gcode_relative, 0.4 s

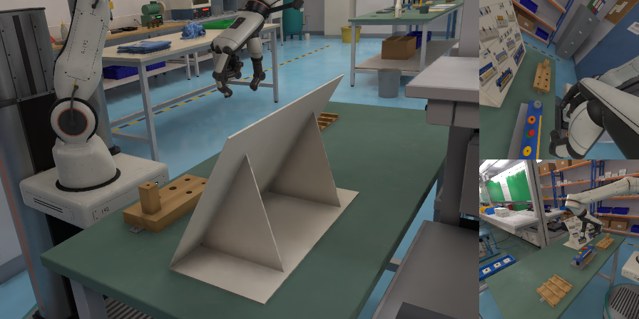R 394 276 193, 0 3 -100, -34 -94 -2, 36, tips 19 27 165, 21 107 167, 9 61 106, -14 57 94, -30 56 85. Base. Camera 1080 -646 465, -57 73 -37, 81 59 -7

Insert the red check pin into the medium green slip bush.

G91 G1 X-21.3 Y-15.3 Z5.9 A0.0 B0.0 C0.0 S36.7
M100 (thumb) 2.3 -0.7 -0.1
